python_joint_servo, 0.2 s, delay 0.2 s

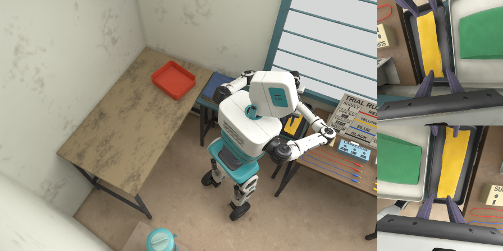R joints 81 15 -94 95 77 -90 54, 434 -38 895, 5 -9 -99, 43 -90 11, 40. L joints 67 15 -65 64 67 -83 69, 591 55 898, 10 -22 -97, -42 87 -24, 40. Torso joints 409. Base. Camera -673 -509 2596, 28 44 -85, 80 -59 -4
right.servo_j([1.410, 0.269, -1.634, 1.653, 1.343, -1.562, 0.949])
right.gripper.move(0.040)
left.servo_j([1.176, 0.259, -1.131, 1.125, 1.173, -1.457, 1.200])
left.gripper.move(0.040)
torso.move(0.409)
base.move(0.000, 0.000, 0.000)

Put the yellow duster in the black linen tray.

right.servo_j([1.398, 0.341, -1.632, 1.780, 1.302, -1.531, 1.008])
right.gripper.move(0.052)
left.servo_j([1.139, 0.332, -1.114, 1.263, 1.173, -1.456, 1.249])
